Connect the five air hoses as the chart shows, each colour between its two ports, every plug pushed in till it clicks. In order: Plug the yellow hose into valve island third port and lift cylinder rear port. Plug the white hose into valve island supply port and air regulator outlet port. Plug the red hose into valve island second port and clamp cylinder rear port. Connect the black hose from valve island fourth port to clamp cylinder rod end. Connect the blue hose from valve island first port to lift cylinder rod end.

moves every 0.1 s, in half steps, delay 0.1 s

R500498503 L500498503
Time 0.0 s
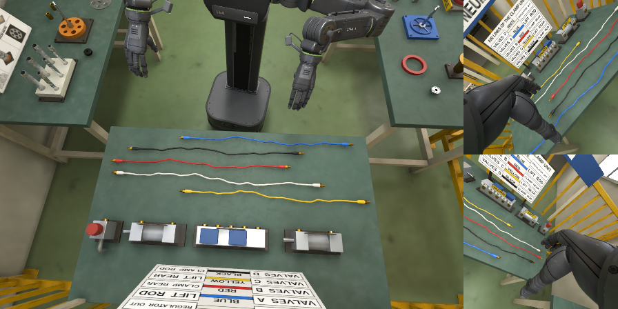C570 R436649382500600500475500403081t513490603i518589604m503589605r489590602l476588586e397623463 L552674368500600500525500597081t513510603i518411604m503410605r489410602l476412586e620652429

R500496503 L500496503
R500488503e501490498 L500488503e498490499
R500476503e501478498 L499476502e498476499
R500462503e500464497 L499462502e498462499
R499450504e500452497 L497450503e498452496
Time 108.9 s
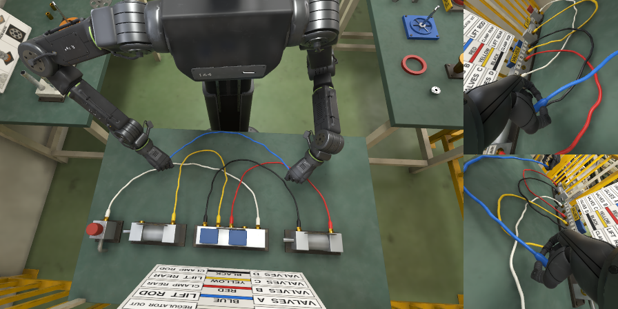C570 R434722319494599486588499452004t515528590i515550591m506538553r492536547l482535543e373631372 L555718307508599487584500555003t516473590i517451591m506462552r491464547l482465543e579673398

R465488451499466502500 L398494464499544502500e514514416
R463488450497468503500 L400498465499544502500e524508406
R467488445497466503500 L396502467500544500500e512508402
R471490443497462500500 L391506466498546499500e507504393
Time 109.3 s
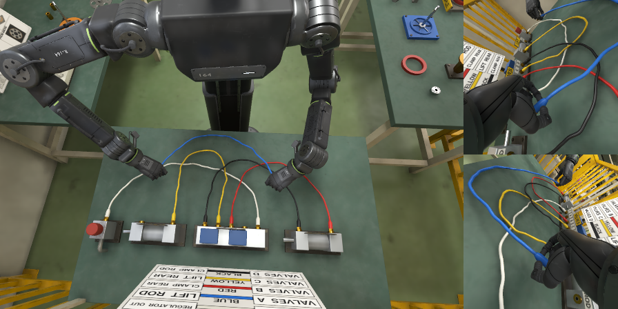C570 R428721311495599485595500470004t515528590i515550591m506538553r492536547l482535543e371623357 L538717300505599485594500533003t517473590i517451591m506462552r491464547l482465543e580675384

R474490443498458499500 L388510464497548500500e490506389
R477498440498464496500 L391518463497548500500
R479510437500474497500 L395524464499546502500
R484520441498486499500 L417528466500536500500e465498410
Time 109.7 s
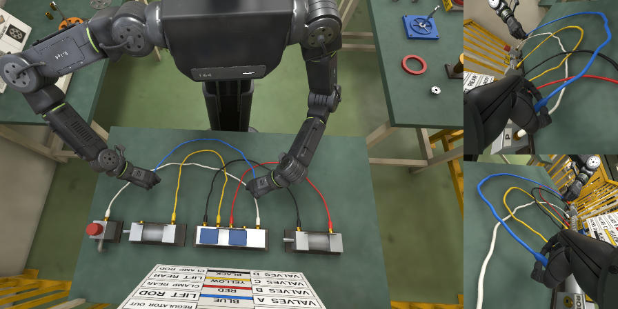C570 R423721300499599484600500492004t515528590i515550591m506538553r492536547l482535543e372626352 L518720293501599483600499504003t517473590i517451591m506462552r491464547l482465543e577677363

R491526451 L440530467e474494427
R497522469 L466524475
R500512484
R501504496 L495506496
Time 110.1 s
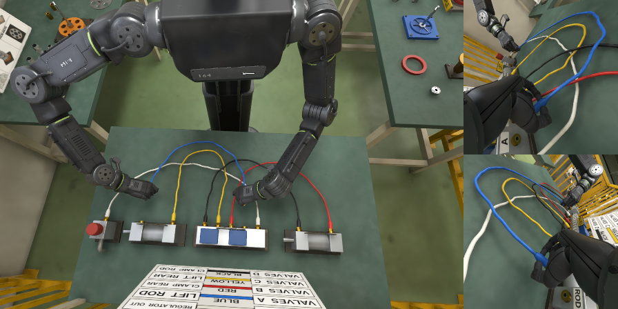C570 R421724293499599483600500494004t515528590i515550591m506538553r492536547l482535543e375631349 L510724289500599484600499495003t517473590i517451591m506462552r491464547l482465543e574677355

hold
hold
L502500501499500502500
hold
hold
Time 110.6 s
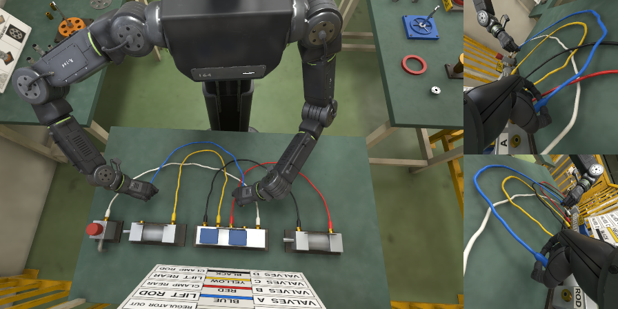C570 R421725293499599483600500494004t515528590i515550591m506538553r492536547l482535543e375632349 L510725289499599483600500495003t517473590i517451591m506462552r491464547l482465543e573676354

L502498501
hold
R502498504t500508495i501494498 L502498504
R503496505 L503498505
hold
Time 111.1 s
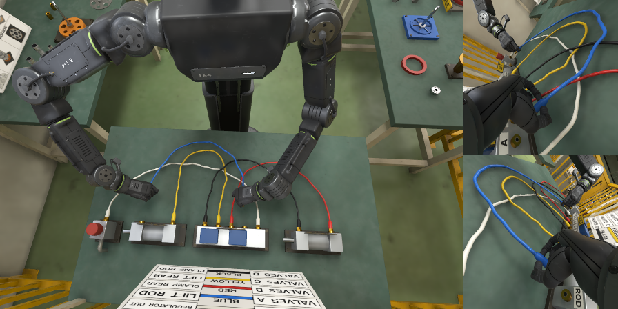C570 R421725293499599483600500494003t515528590i515550591m506538553r492536547l482535543e375632349 L510725289499599483600500495003t517473590i517451591m506462552r491464547l482465543e574676354

hold
hold
L502498501
hold
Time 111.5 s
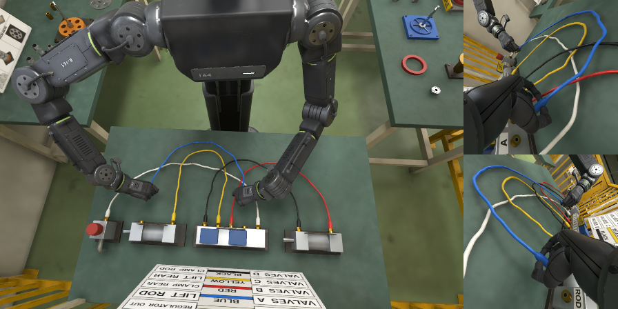C570 R421725293499599483600500494003t514529589i515550591m506538553r492536547l482535543e375632349 L510725289499599483600500495003t517473590i517451591m506462552r491464547l482465543e574676354

R500500500 L501498498
R495506481t501507497 L502506481497500500500
R488512457500498500500 L503514458496500499500
R484518441 L505520443494500501500
R482520437 L506520435494500501500t500492497
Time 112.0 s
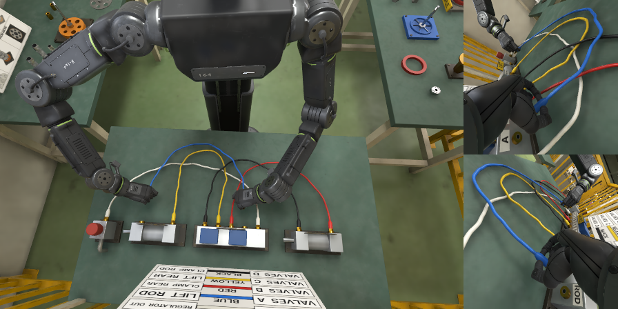C570 R420726289499599483600500495003t515529589i515550591m506538553r492536547l482535543e376634348 L510726285499598482600500495003t517473590i517451591m506462552r491464547l482465543e573676352

R485516442 L506518438494500501500
R489510450 L504514447494500501500
R493504461 L503508458
R497500469 L501502470
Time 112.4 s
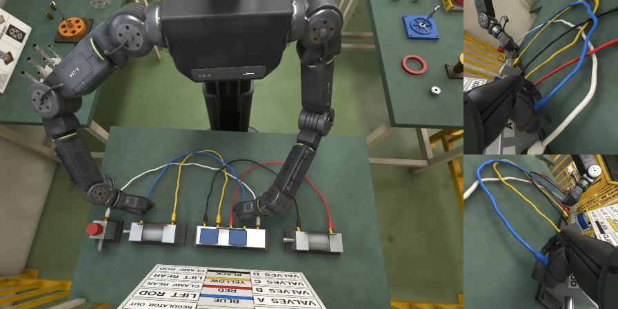C570 R417729279500599483600499495003t515528589i515550591m506538553r492536547l482535543e381640342 L511729274499598479600500495003t516473590i517451591m506462552r491464547l482465543e568675344

R499500476t501507497i502492496 L500500477
R501498480 L502500481
L502500488
R502498494
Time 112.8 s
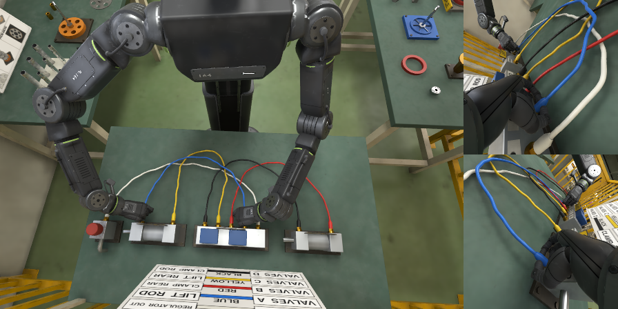C570 R417729276500599483600500495003t516528589i516550591m506538553r492536547l482535543e383642340 L511730271499598479600500495003t517473590i517451591m506462552r491464547l482465543e567674342

R501498496499500502500
hold
hold
hold
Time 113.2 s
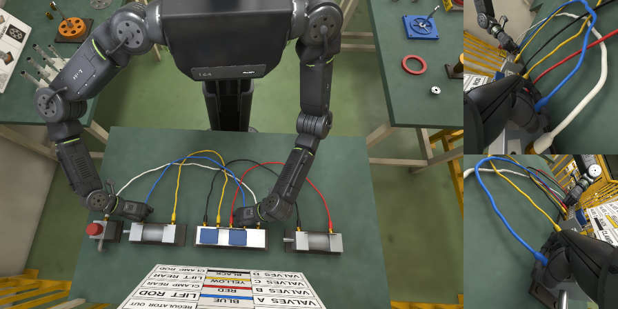C570 R417729276499599483600500495003t516528589i516550591m506538553r492536547l482535543e383642339 L511730271499598479600500495003t518472590i517451591m506462552r491464547l482465543e567674341

hold
R502496507 L502498504
R502496514 L501498511
R504498514494500501500 L503496513496500499500
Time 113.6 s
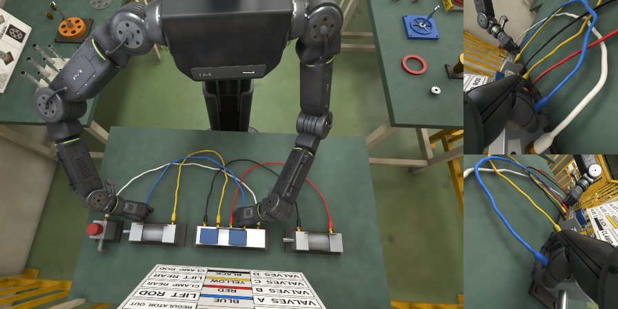C570 R417729276499598483600500495003t516528589i516550591m506538553r492536547l482535543e383642340 L511730271499598478600500495003t517472590i517451591m506462552r491464547l482465543e567674341

R507502511492500501500 L504496508493500499500
R509500502 L505496504
R507500495494500501500 L504498495
R504498488 L503498490
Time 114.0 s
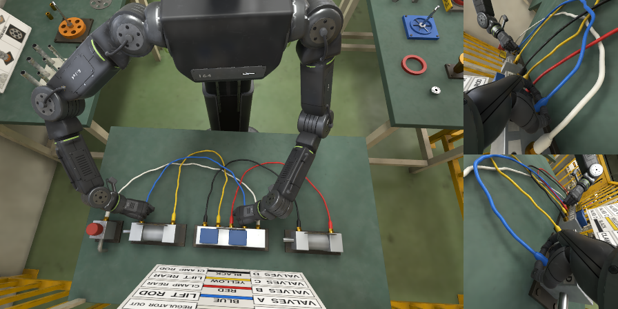C570 R418729276499598479600500495003t515528589i516550591m506538553r492536547l482535543e382641341 L511729271499597476600500495003t517472590i517451591m506462552r491464547l482465543e568674343

R503498487498500499500 L501500486
R502498488
L501498496
hold
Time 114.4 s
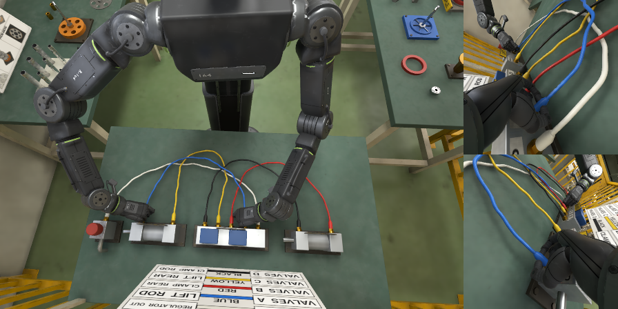C570 R418729275499598479600500495003t516528589i516550591m506538553r492536547l482535543e383642340 L511729270499597475600499495003t517472590i517451591m506462552r491464547l482465543e567674342

hold
hold
R501494498494500501500t500513494i501487492m500500501r500500501l500500501 L501498496489500501500t499486493i501513492m500500501r500500501
R500490497489500501500t501520488i503481485 L501496496480500502500t500478487i503519486l500500501
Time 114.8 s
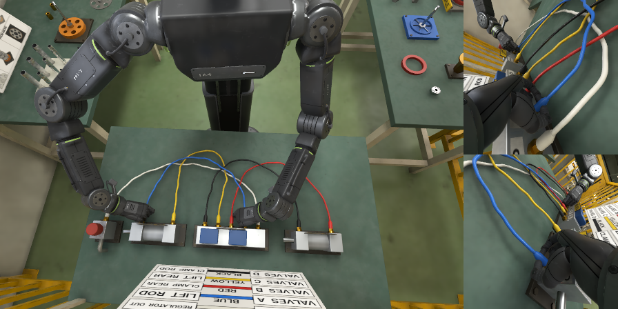C570 R418729275499598478600500495003t516528589i517549591m506538553r492536547l482535543e383642341 L511729270499597474600499495003t517472590i517451591m506462552r491464547l482465543e567674342

R498488496486500502500t502522487i503479484 Lt501477485i504521484
R499490494482500501500t502523486m500500499r500500499 L503494497486500502500t501476484i504522483
R498492493478498502500l500500499 L502494494486502502500i505522484r500499499l500500499
R499492492473494501500i504479484 L502494491478506502500
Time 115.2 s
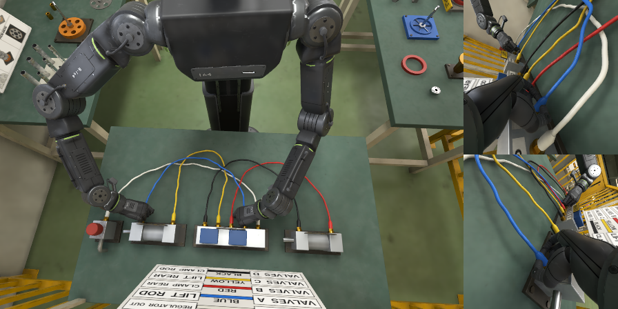C570 R418728274499595469600500496001t515530589i516549591m506538553r492536547l482535543e382642343 L511729269498594466600500494001t517471589i515451591m506462553r491464548l482465543e569675345

R499492492469492500500 L503494490470508502500t501478485
R499494492464490500500 L503494490465510502500
R499494489460488501500 L504492488461512504500
R498496486459488500500 L504494485462512505500
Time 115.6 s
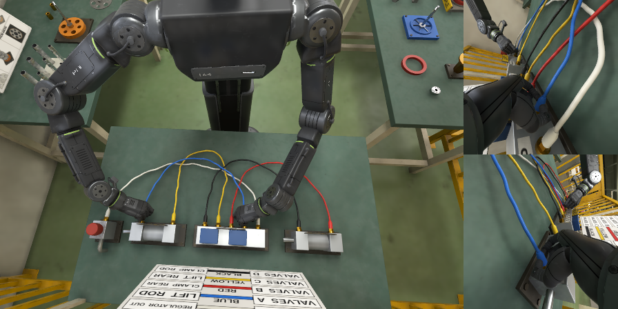C570 R418728273501588453600499501001t516530589i516550591m506538553r492536547l482535543e381643347 L511728268495587450599499489001t517470589i515451592m506462553r492463547l482465543e571676348

R498496483464488500500e505518522 L502494481468512505500t501479487i506523482m500500499
R497496482474490500500t502521487i505478482 L502496478476510504500
R496496479487492500500 L503496477489508501500
R497496475499494502500 L503496474499506502500
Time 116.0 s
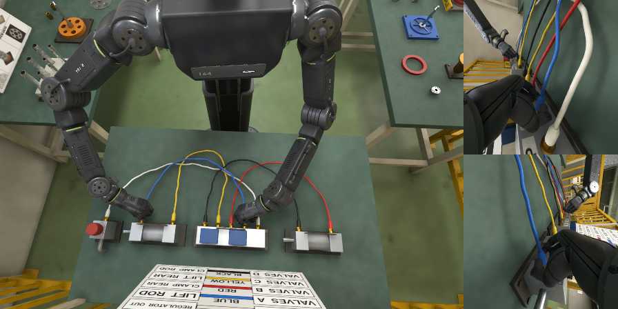C570 R418727272505580440600500508001t517530589i516550591m506538553r492536547l482535543e382646350 L511728267490579439598499483001t519469588i515451592m506462552r492463547l482465543e572676350

R497496475504496501500 L504496473506504499500
R496496476507498501500 L503498474
Rt501521487i505478484 L502496478503500500500
R496496479
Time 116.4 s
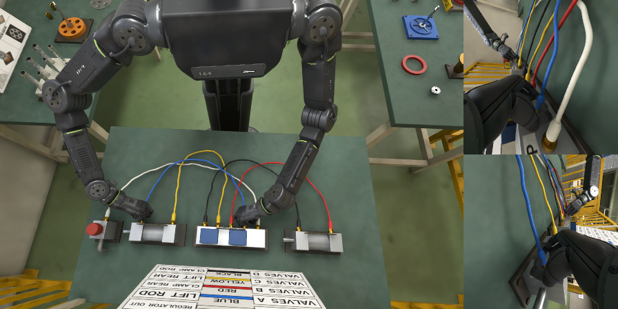C570 R418727271506582443599500510000t518531588i515550591m506538553r492536547l482535543e383646348 L511728266489580442598500481000t519469588i515451592m506462552r492463547l482465543e572675347

hold
L504498480
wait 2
R499498492t499511495i502487493 L500500490t499489495i503513493
R500500500500500500500t500499500i500499500 L498500499500500500500t500501500i500501500
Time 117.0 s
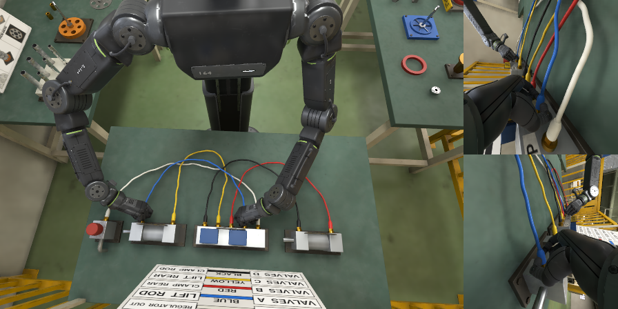C570 R418727270506582443599500510000t519532588i515550592m506538553r492536547l482535543e383646348 L511728266489581442598500480000t520469588i515450592m506462552r492463547l482465543e572675347

R500502503i499500500 L499502502i500499500
Rt499498500i498501500 Lt499501500i500499500
R500500503t499498500 Lt499501500i500499500
R501492506i499502499 L501494506t500502501i500498500
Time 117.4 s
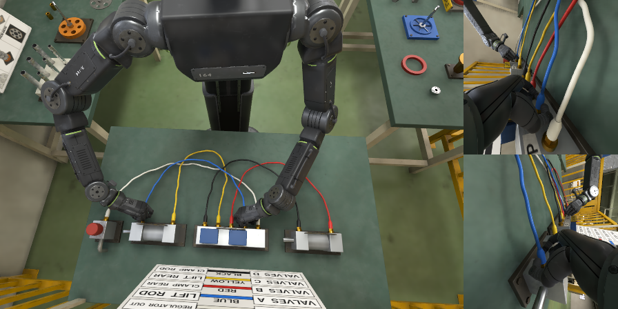C570 R418728270506582443599500510003t520529588i516552593m506538553r492536547l482535543e382646348 L511728265489581442598499480004t520472588i515449592m506462552r492463547l482465543e572675347

R501470508t500496501i499503499 L501470508t497505501i499494499m500501504r500502502l500501503
R501446511502500501500t500497500i499503499 L503444513t495507501i499496499m500502506r500501503
R503422518510506500500t500499500 L503420518510494498500t495505501m500501507r500502505l501502505e518496507
R504404527520512501500t499500500m500499503r500500501l500500501 L504406527522488498500t497501501m500500505l501501502
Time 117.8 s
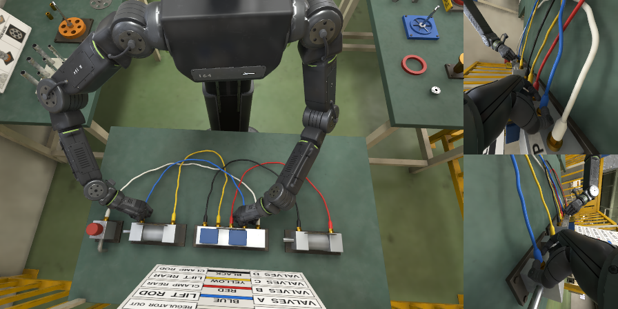C570 R417723271506582444600500510009t519526589i515556592m506538553r492536547l482535543e379640350 L511723266489581442598499481011t516478589i514444592m506464557r492465549l481466545e574674348

R505396538528516500500t497499501m500499506r500499503l500499502 L502400535531484497500m500500504r500500502l500500501
R504398547533518501500t497498502m500499507r500499506l501498505 L502402545535482498500r500500502l500500501
R504412552533518501500t497498501r500499505l500499503 L499412548534482496500l501501502
R505432548528516500500t498498501m500500504 L501430547529484495500l501501502
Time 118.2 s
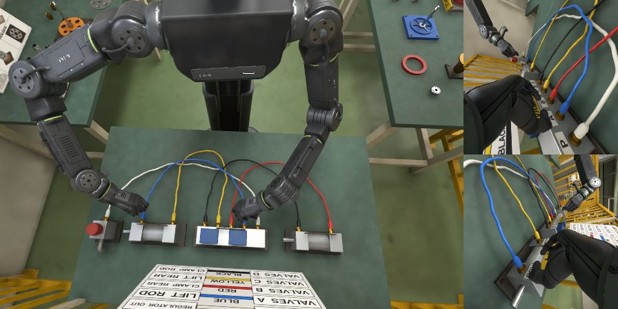C570 R418709276501589454600500502009t517525590i515556592m506536558r492535550l482534545e373628351 L511710271494588453599500487011t514478590i514444592m506464561r492465552l482467547e576674348

R505456535518510499500r500500502l500500501 L502454532520488498500r500500502e510492490
L502476520511494499500l500500501
Rr500500502
Rl500500501
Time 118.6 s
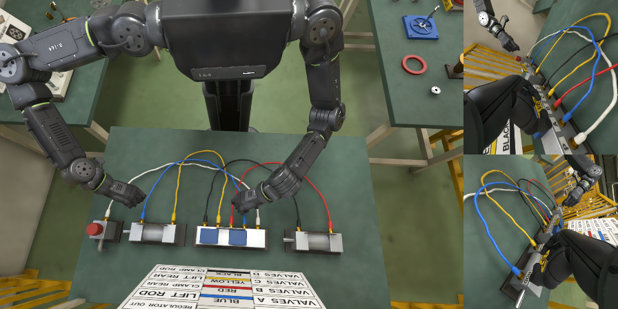C570 R418700282498594465600500495011t515523590i515556592m506536562r492534554l482533547e371619353 L511701278499594465600500495011t514477590i514444592m506464562r492466555l482468549e578673347

Rl500500501 L502498501l500499501
Rl500500501
Rl501500502
hold
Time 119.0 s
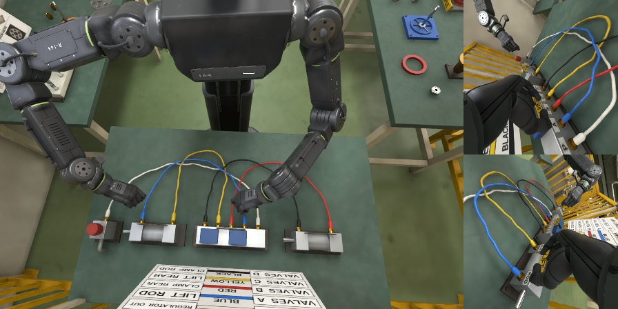C570 R418700282499594466600500495011t515523591i515556592m506536562r492534555l482533549e371619353 L511701278499594466600500495011t514477590i514444592m506464562r492466555l482467550e578672347

Lr500501500
hold
hold
hold
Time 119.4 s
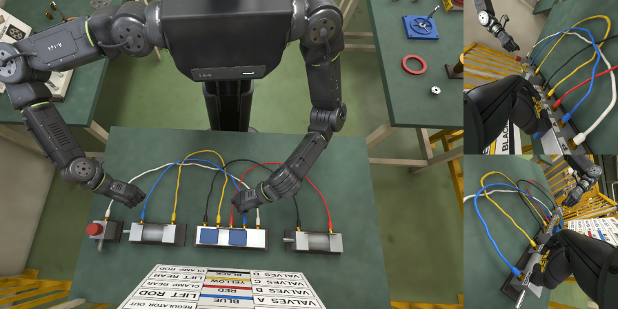C570 R418700282499594466600500495011t515523591i515556592m506536562r492534555l483533550e371619353 L511701278499594466600500495011t514477590i514444592m506464562r492466555l482467550e578672347

hold
hold
hold
hold
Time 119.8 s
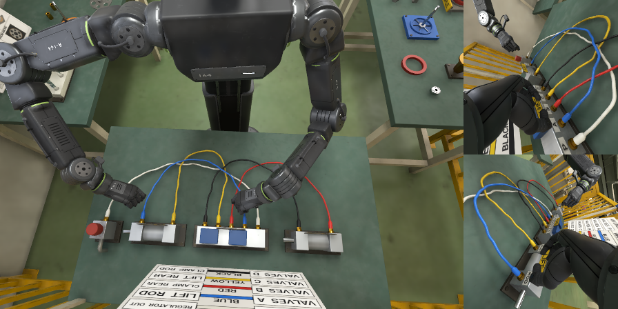C570 R418700282499594466600500495011t515523591i515556592m506536562r492534555l483533550e371619353 L511701278499594466600500495011t514477590i514444592m506464562r492467555l482467550e578672347

done
